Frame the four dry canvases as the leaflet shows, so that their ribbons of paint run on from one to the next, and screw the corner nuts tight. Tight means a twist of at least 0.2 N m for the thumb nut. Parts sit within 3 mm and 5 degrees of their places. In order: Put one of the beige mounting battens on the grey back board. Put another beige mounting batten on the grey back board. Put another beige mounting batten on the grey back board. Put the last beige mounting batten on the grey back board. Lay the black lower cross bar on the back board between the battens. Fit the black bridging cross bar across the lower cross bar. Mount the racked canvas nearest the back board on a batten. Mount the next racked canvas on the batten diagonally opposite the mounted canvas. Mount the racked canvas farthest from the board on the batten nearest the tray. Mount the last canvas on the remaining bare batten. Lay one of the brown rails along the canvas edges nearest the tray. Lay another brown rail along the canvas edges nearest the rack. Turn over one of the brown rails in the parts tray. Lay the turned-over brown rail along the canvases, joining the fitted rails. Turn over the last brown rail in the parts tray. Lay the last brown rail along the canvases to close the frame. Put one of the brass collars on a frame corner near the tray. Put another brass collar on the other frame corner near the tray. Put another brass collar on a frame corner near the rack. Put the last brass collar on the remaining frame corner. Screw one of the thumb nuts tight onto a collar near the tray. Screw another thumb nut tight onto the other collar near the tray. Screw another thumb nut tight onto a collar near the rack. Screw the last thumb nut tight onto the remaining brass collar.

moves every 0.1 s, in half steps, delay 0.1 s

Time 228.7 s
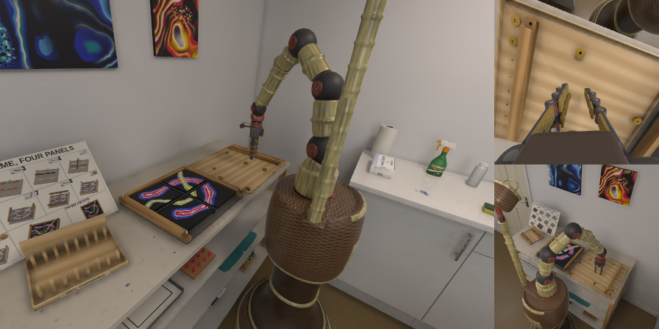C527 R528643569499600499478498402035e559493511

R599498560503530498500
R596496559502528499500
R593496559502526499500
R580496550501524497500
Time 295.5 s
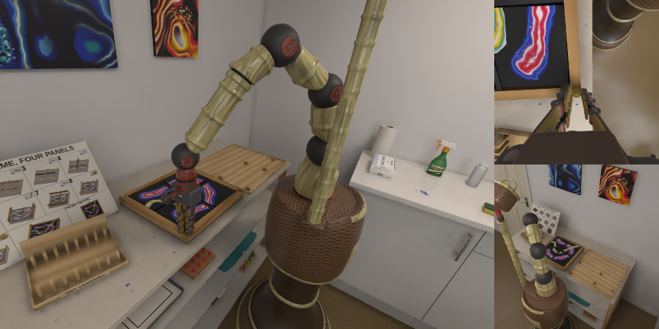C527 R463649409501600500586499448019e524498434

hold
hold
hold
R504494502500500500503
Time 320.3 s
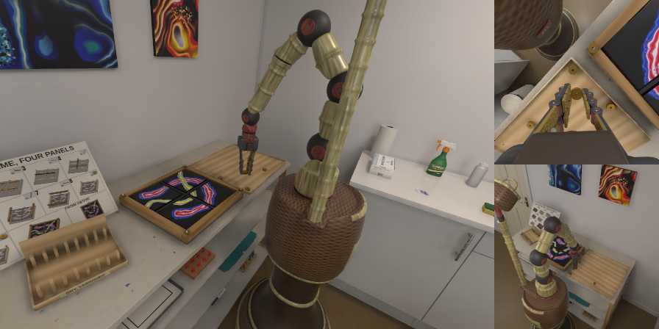C527 R513640508501600501406502465024e556481476

R498496406496444501500
R499496425496454501500
R498496446497466502500
R500498464498478501500
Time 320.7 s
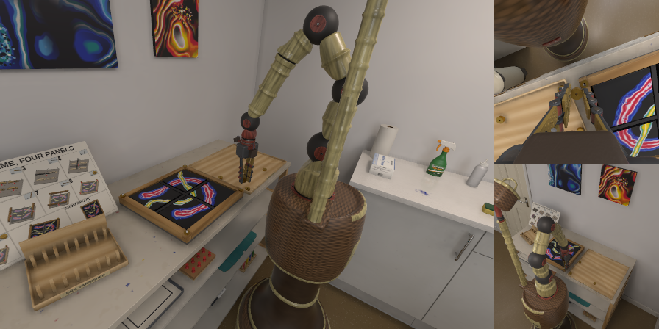C527 R512640489501600501427502431024e559479468

R500498481498490501500
hold
hold
hold
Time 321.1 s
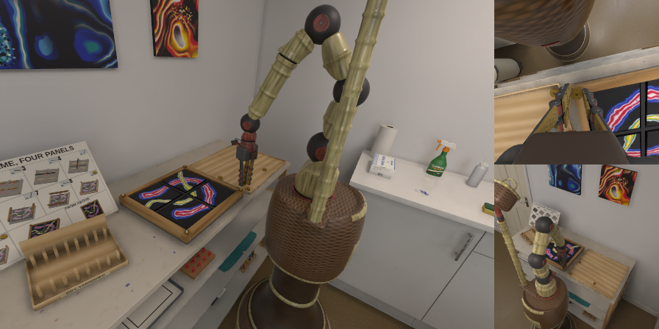C527 R512640484501600500435501424024e559479466

hold
R503496501
hold
R505496504
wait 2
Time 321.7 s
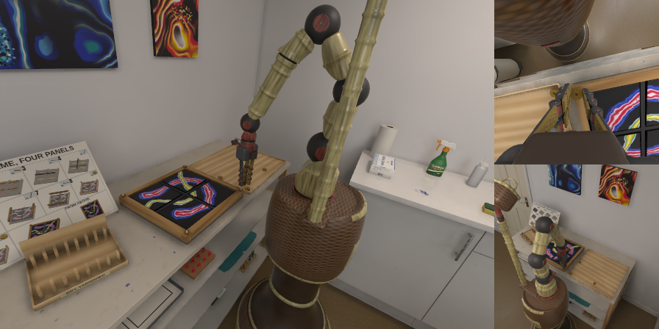C527 R512640484501600500435501424024e559479466

hold
hold
R494506506
R487516509
R489520509
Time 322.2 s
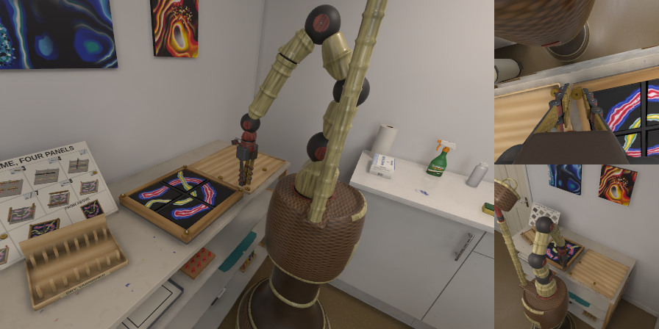C527 R512640484501600500435501424024e559479466

R496518505
R503512501
R504510499
R503506501500498500500
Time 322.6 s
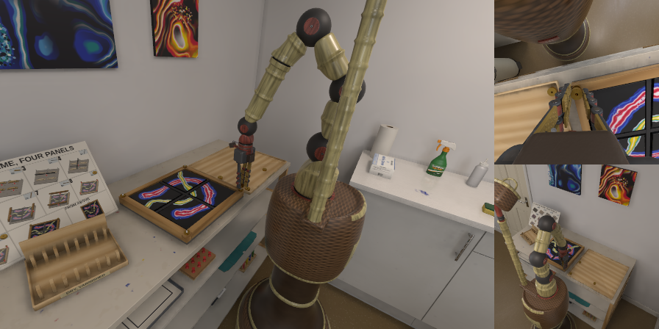C527 R510644485501600500435501424024e553482469

hold
R499500503
R503498501
R504498499
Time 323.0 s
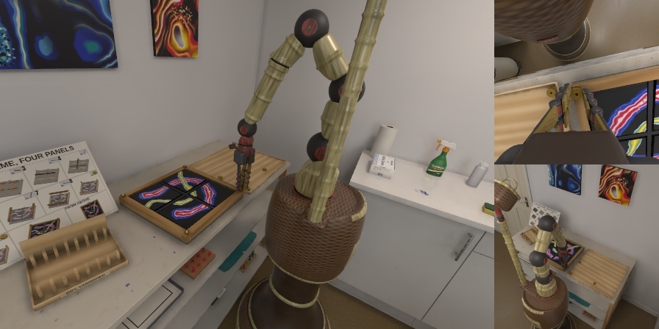C527 R510646485501600500435501424024e552482469

R504498499
R504500499
R503500501
R503502501
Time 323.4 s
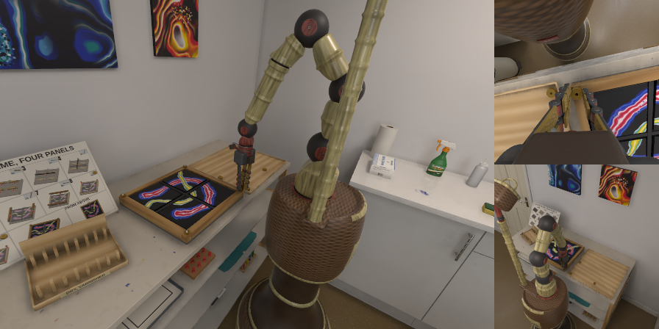C527 R510646485501600500435501424024e552483469

R503504501
hold
hold
R503502501498548501500
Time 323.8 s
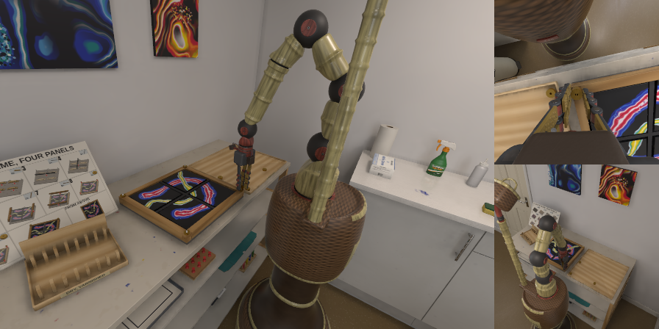C527 R510646485501600500435501424024e551483469

R503502501498598501500
R503502501498626501500
R503502501500626500500
R503502501498628501500
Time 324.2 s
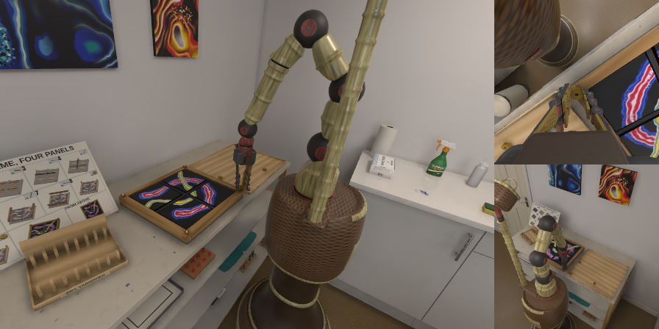C527 R510646485500600500406500466024e551483469

R503502501498628501500
R503502501498628501500
R503502501498626501500
R504502502498628501500
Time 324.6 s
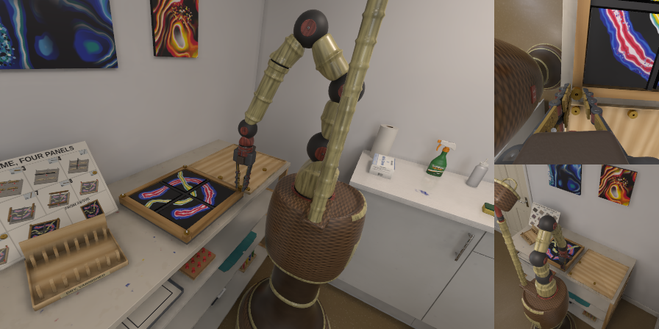C527 R509646485500600500419500559024e551483469

R504502499498628501500
R504502499498628501500
R504502499498628501500
R504502499498628501500
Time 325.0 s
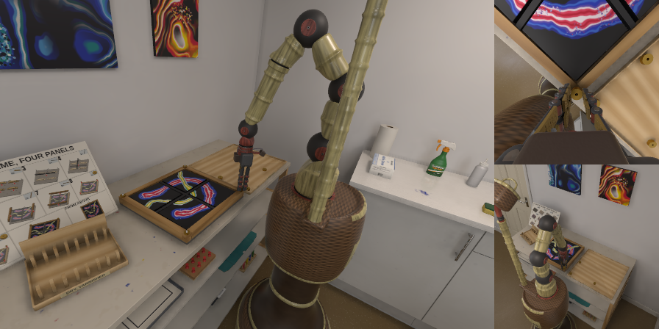C527 R509646485499600500493500600024e551483469

R504502499497626499500
R504502499498626501500
R504502499498628501500
R504502499498628501500
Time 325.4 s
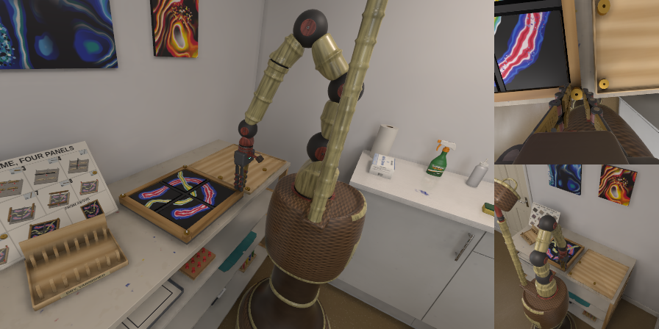C527 R509646486500600501572500570024e551483469

R504502499498628501500
R504502499498628501500
R503502498499628503500
R503502498499628503500
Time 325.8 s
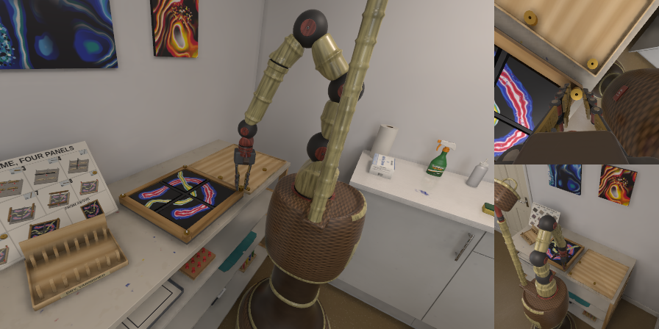C527 R510646486501600501600499501024e551483469

R503502498499628503500
R503502498498628501500
R502502499498628501514
R502502499499628503509
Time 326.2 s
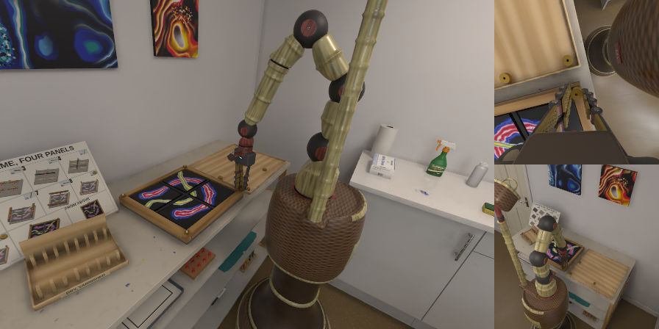C527 R510647486501600501556500417024e551483469

R502502499499620503500
R503500501500578500500
R503496501500532500500
R503496501
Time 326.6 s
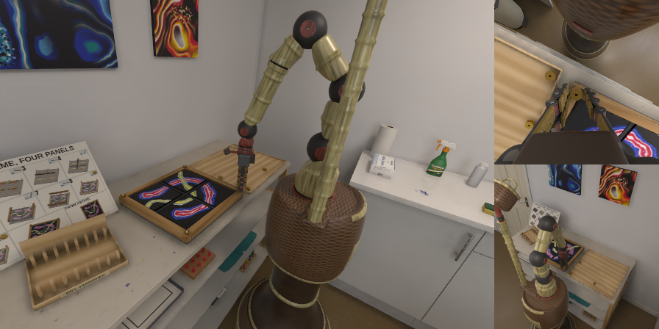C527 R510647485501600500494500400033e551483469

hold
hold
hold
hold
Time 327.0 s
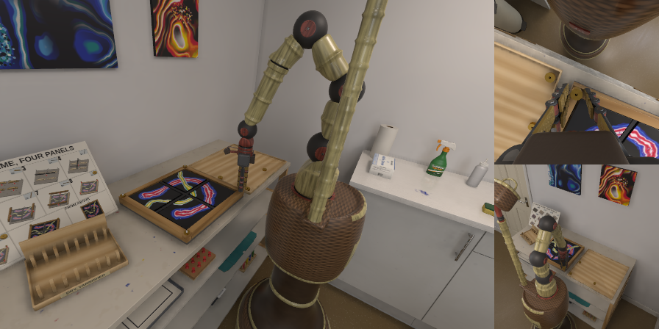C527 R510647485501600501492501400033e551483469

R503498501500452500500
R503498501500404500500
R503498501500374500500
R503498501500372500500
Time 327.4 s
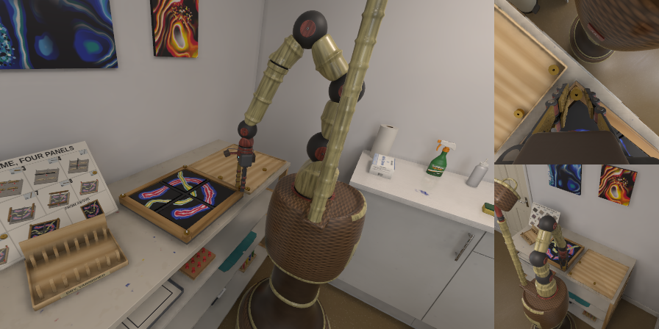C527 R510647485501600501533500405033e551483469

R503498501500372500500
R503498501500374500500
R501498502500374500500
R501498502500374500500
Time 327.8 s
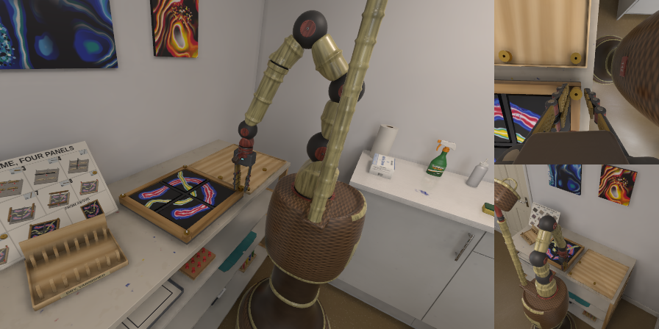C527 R510647485500600501594500465033e551483469

R501498502501372502500
R503498501501372502500
R504498499502372499500
R503496501502374499500
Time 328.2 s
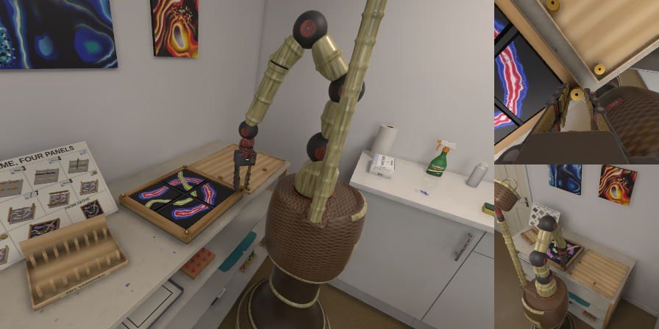C527 R510647485499600500587501550033e551483469

R503498501500374500500
R501498502500374500500
R503498501500372500500
R503496501500372500500
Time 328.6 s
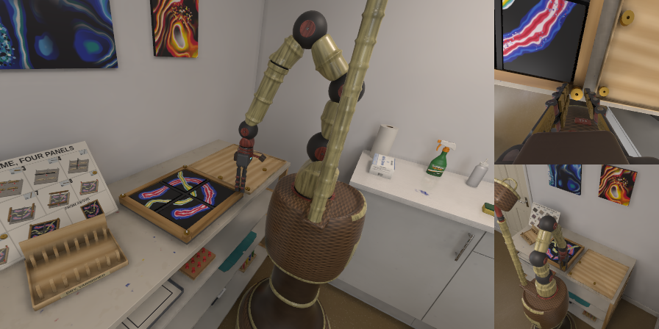C527 R510648485499600500517500598033e551483470

R503498501500372500500
R503498501501374502500
R503498501501374502500
R503498501503372501500
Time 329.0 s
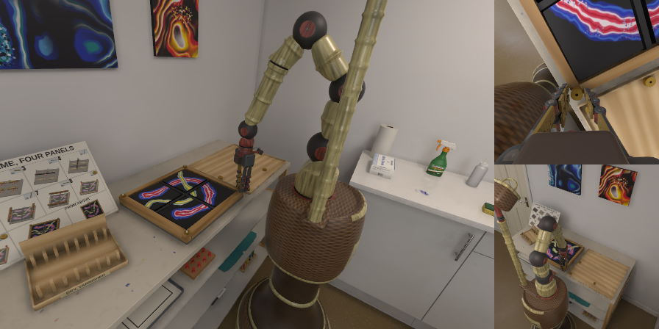C527 R510648485500600499435501576033e551484470

R503498501502372499500
R504498499502372499500
R503498501500374500500
R503498501500374500480
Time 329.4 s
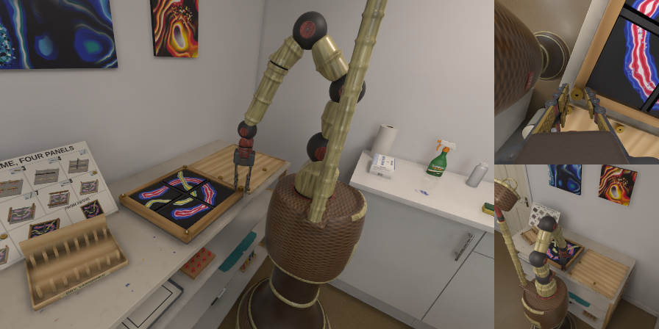C527 R510648485501600500400501498033e551484470

R503498501500374500500
R503498501500380500500
R503498501500422500500
R503498501500476500500
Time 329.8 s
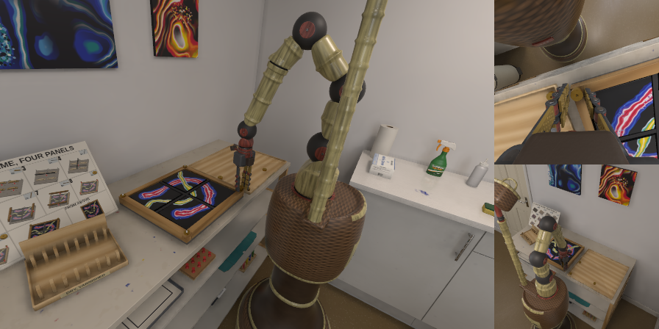C527 R510648485501600500437501422033e551484470

R503498501501542502500
R503496501501592502500
R503496501498622501500
R504496502498628501500
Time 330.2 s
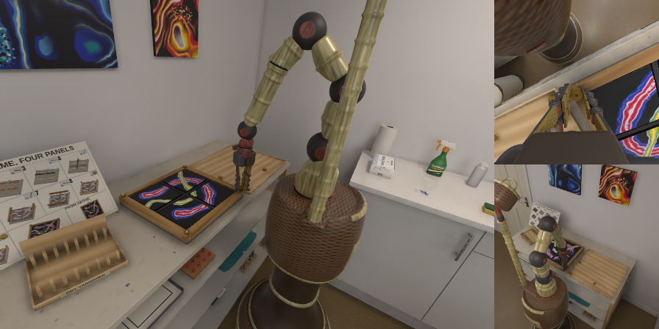C527 R509648485501600500412501452025e551484469

R504496502498628501500
R506496501500628500500
R506496501500628500500
R506496501498628501500
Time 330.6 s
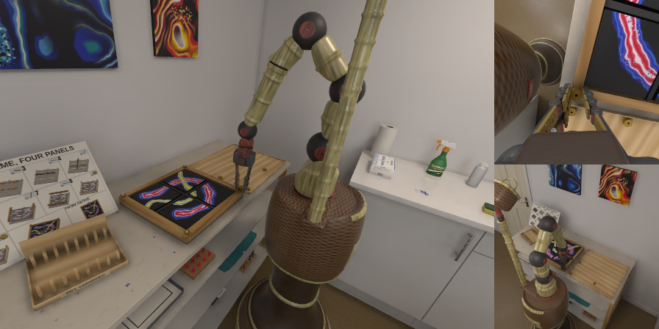C527 R509648485500600499407500537024e551484470

R504496499498628501500
R504496499498628501500
R504496499499626498500
R504496499497628499500
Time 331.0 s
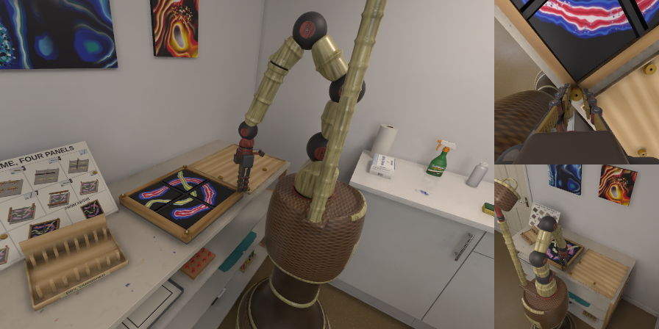C527 R509648486499600500469500595024e551484470

R504496499498628501500
R504496499498628501500
R503496498498626501500
R503496498498626501500
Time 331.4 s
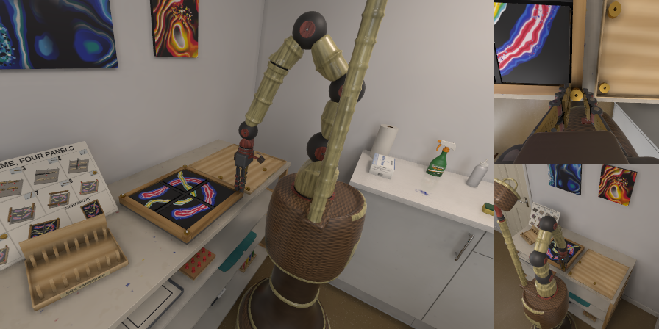C527 R509648486499600501554500584024e551484470

R503496498498626501500
R503496498498628501500
R502496499497628502500
R502496499497628502500
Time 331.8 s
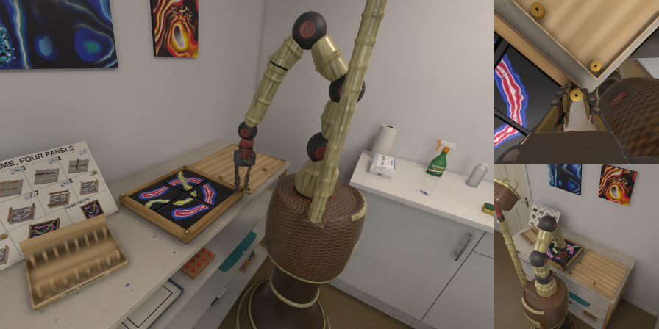C527 R510648486500600501600499502024e551484469

R502496499499628503500
R502496499501626502500
R502496499499626503500
R502496499499626503515
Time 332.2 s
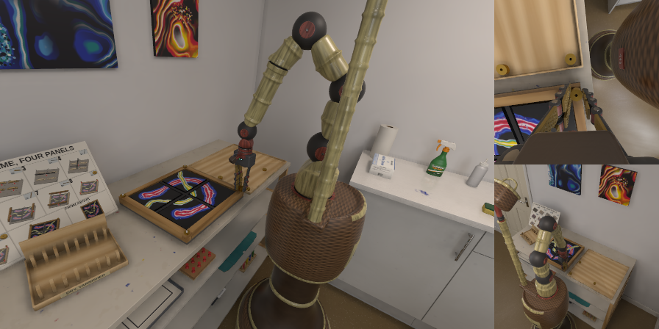C527 R510648485501600501574500432024e551484469

R503496501499628503509
R503496501500620500500
R503496501500578500500
R503496501500532500500
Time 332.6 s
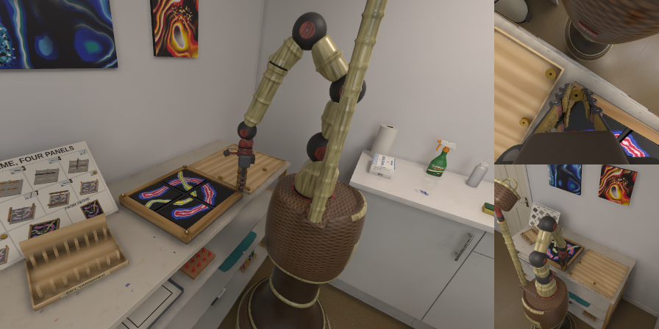C527 R510648485501600500499500400024e551484469

hold
hold
hold
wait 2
R503498501500452500500
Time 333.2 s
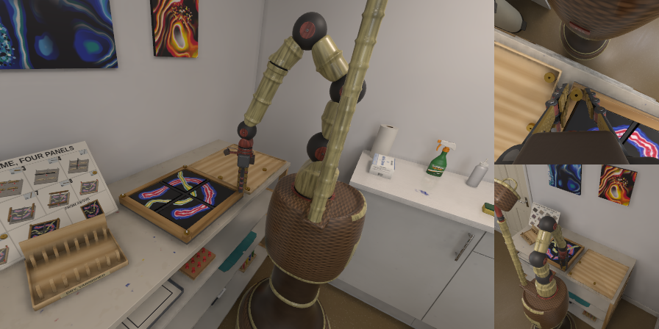C527 R510648485501600500493500400033e551484469

R503498501500404500500
R503496501500376500500
R503496501500374500500
R503496501500372500500
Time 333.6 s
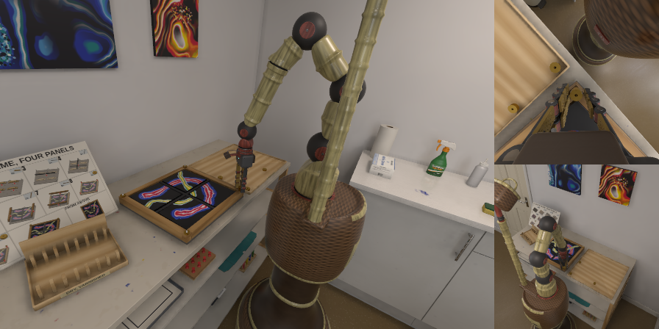C527 R510648485501600501544500410033e551484469

R503498501500372500500
R501498502500372500500
R503498501500374500500
R503498501500374500500
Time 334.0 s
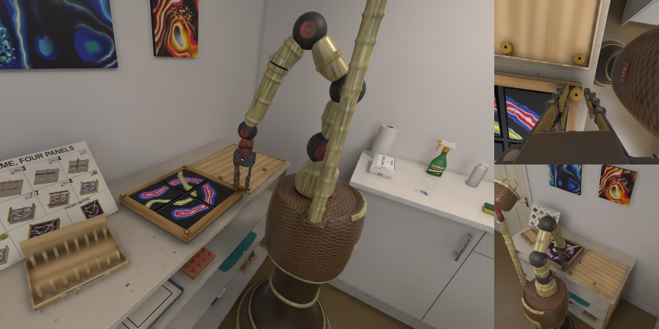C527 R509648485500600501599500487033e551484469

R503496501500374500500
R503496501500372500500
R503498501500372500500
R504498502500374500500
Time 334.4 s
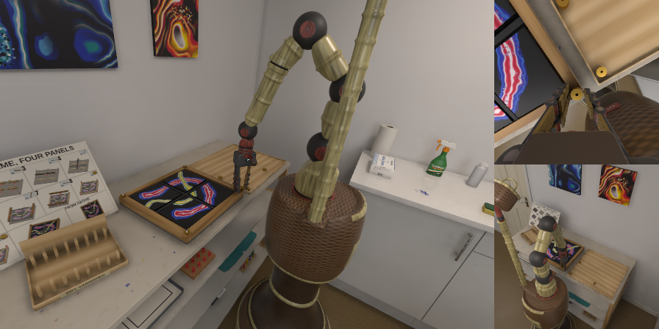C527 R509648485500600500580500560033e551484469

R504498502500374500500
R503496501501374502500
R503498501501372502500
R503496501500372500500
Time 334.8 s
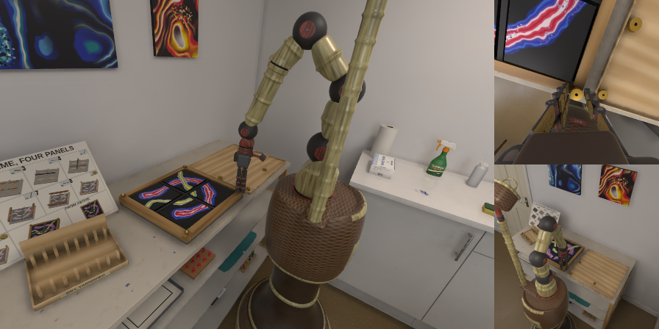C527 R510648485499600499506501600033e551484470

R503498501502372499500
R500498500503374501500
R502498499501374502500
R503496501500374500500
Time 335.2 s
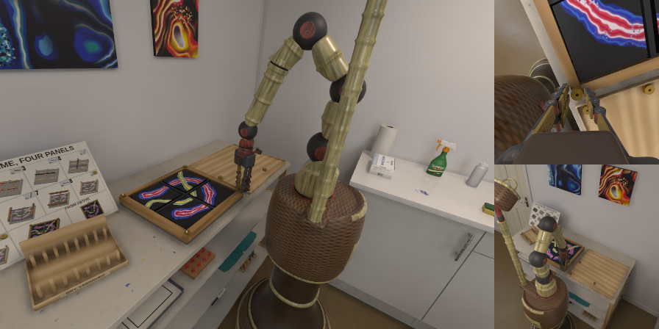C527 R510648485500600499427500568033e551484470

R504496502500374500500
R503496501502372499500
R503498501502372499480
R503498501500372500500
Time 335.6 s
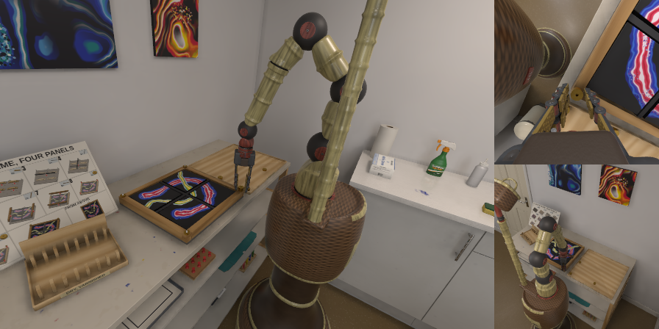C527 R510648485501600499401501488033e551484470

R503498501500382500500
R503496501500422500500
R503496501500476500500
R503498501498544501500
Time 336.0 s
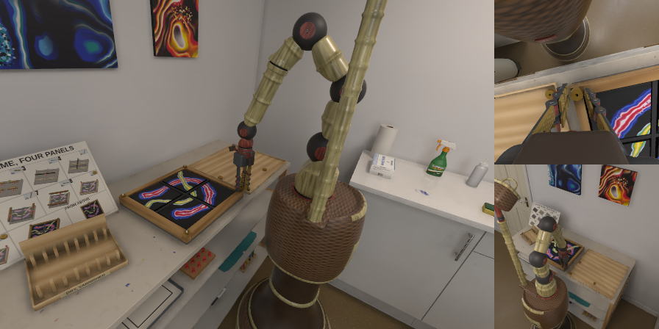C527 R510648485501600500437501422032e551485469

R503498501498594501500
R503498501500622500500
R503498501500626500500
R504498502500628500500
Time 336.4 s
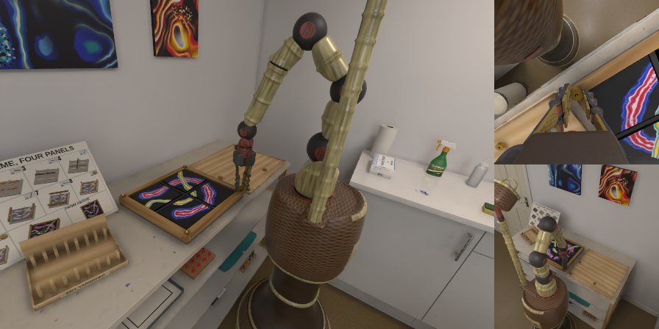C527 R509648485501600499404501473024e551484469

R504498502500628500500
R506498501498628501500
R506498501498626501500
R504498499500626500500
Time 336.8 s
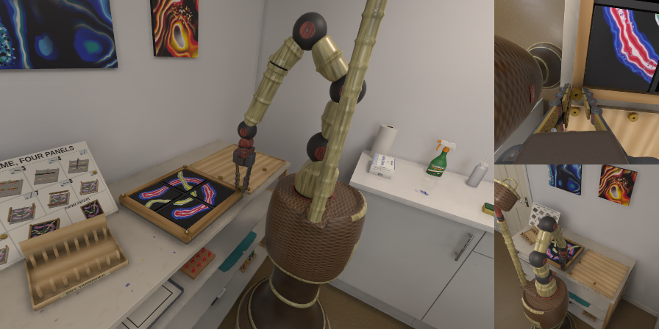C527 R509648485500600499418500557024e552484470

R504498499500626500500
R504498499500628500500
R504498499498628501500
R504498499498626501500
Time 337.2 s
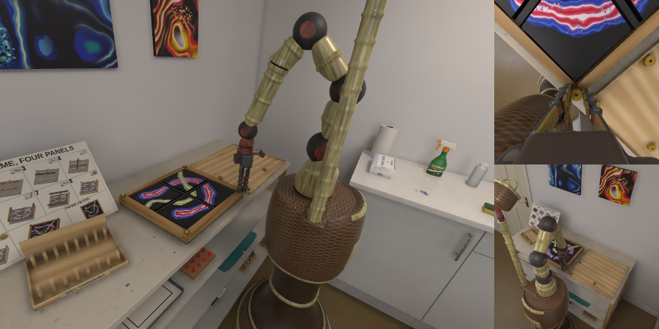C527 R509648486499600500480500598024e551484469

R504498499498626501500
R504498499498626501500
R503498498498628501500
R503498498498628501500
